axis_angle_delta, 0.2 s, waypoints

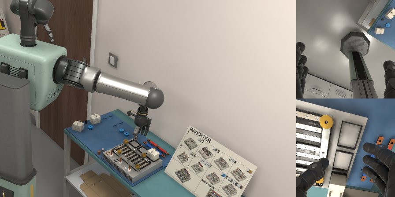R 393 -469 133, -1 0 -100, 99 -14 -1, 57, tips 0 -38 144, 23 37 146, 0 37 146, -23 37 146. L 438 209 547, 0 0 -100, 0 -100 0, 126, tips 0 76 145, 23 -74 147, 0 -74 147, -23 -74 147. Base. Camera -1084 -878 1239, 84 22 -49, 33 -93 14

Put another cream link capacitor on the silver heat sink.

right position: 2.1 4.7 -0.1; rotation: 0.01 0.01 1.00 7.5; gripper: 5.8; thumb: 0.0 0.0 0.0; index: 0.0 0.0 0.0; middle: 0.0 0.0 0.0; ring: 0.0 0.0 0.0
left position: 0.0 0.0 0.0
base: 0.0 0.0 0.0
